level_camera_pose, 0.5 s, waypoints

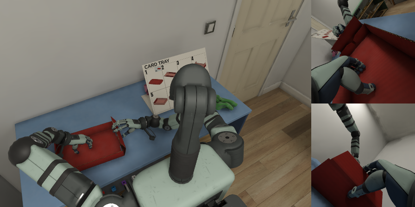R -182 836 624, -84 42 -35, -38 -91 -17, 67, tips 13 1 106, 17 78 107, 3 83 105, -10 80 103. L -359 897 569, 1 100 2, -86 2 -52, 48, tips 12 -9 104, 17 -69 105, 3 -70 105, -11 -70 102. Base. Camera 911, 0 71 71, 100 0 0
R454709406416542465462409483067t500500500i500500500m500500500r500500500 L410724392501600502414502448048t500500500i500500500m500500500r500500500 B500500500

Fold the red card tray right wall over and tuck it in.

R452710405427561469444421476067t500501500i500503499 L411726392503600502414503449033t498496500
